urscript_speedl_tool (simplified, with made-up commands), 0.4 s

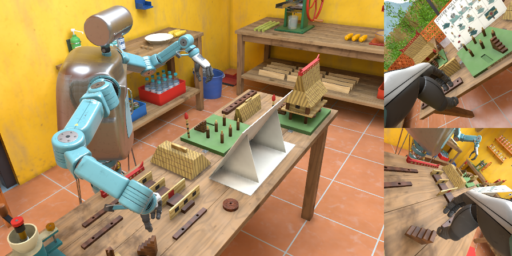R -159 773 779, 1 100 1, 23 -1 97, 36, tips 15 21 124, 24 72 125, 7 73 125. L 27 704 1743, 0 100 0, -87 0 50, 27, tips 16 -26 124, 24 -68 126, 6 -68 125. Base. Camera 1641, -2 50 87, 100 5 0

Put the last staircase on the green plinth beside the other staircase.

right: speedl(in_tool([0.013, -0.057, 0.049, -0.01, 0.00, -0.16]), a=5)
right: rq_move(160)
right: set_thumb([0.000, 0.000, 0.000])
right: set_index([0.000, 0.000, 0.000])
right: set_middle([0.000, 0.000, 0.000])
left: speedl(in_tool([0.000, 0.000, 0.000, 0.00, 0.00, 0.00]), a=5)
left: rq_move(182)
left: set_thumb([0.000, 0.000, 0.000])
left: set_index([0.000, 0.000, 0.000])
left: set_middle([0.000, 0.000, 0.000])
set_base([0.000, 0.000, 0.000])
